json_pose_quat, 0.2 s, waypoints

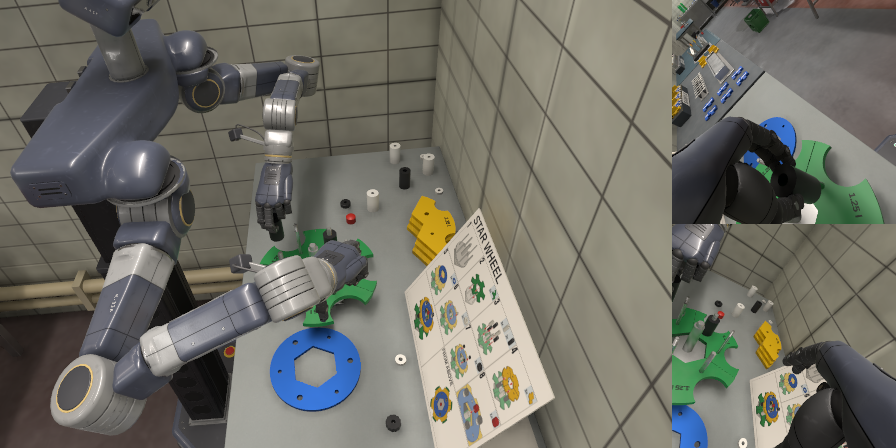R 370 -297 315, 10 19 -98, 46 86 21, 96, tips 15 -12 123, 24 106 124, 6 106 126, -10 40 66, -21 39 60. L 231 -13 217, 0 1 -100, 25 97 1, 25, tips 16 -26 124, 24 -65 125, 6 -66 125, -10 -42 56, -22 -42 51. Base. Camera 390 -835 974, -2 72 -69, 100 -5 -7
{"right": {"position": [0.370, -0.297, 0.315], "rotation": [0.025, 0.239, 0.965, 0.104], "gripper": 0.096, "thumb": [0.015, -0.012, 0.123], "index": [0.024, 0.106, 0.124], "middle": [0.006, 0.106, 0.126], "ring": [-0.010, 0.040, 0.066], "little": [-0.021, 0.039, 0.060]}, "left": {"position": [0.231, -0.013, 0.217], "rotation": [0.002, -0.124, -0.992, -0.003], "gripper": 0.025, "thumb": [0.016, -0.026, 0.124], "index": [0.024, -0.065, 0.125], "middle": [0.006, -0.066, 0.125], "ring": [-0.010, -0.042, 0.056], "little": [-0.022, -0.042, 0.051]}, "base": [0.000, 0.000, 0.000]}

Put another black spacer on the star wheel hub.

{"right": {"position": [0.370, -0.298, 0.315], "middle": [0.006, 0.105, 0.126], "ring": [-0.010, 0.040, 0.065]}, "left": {"position": [0.236, -0.042, 0.224], "rotation": [0.001, -0.079, -0.997, 0.000], "gripper": 0.010, "thumb": [0.017, -0.047, 0.118], "index": [0.023, -0.056, 0.122], "middle": [0.006, -0.054, 0.121], "ring": [-0.010, -0.043, 0.056]}}
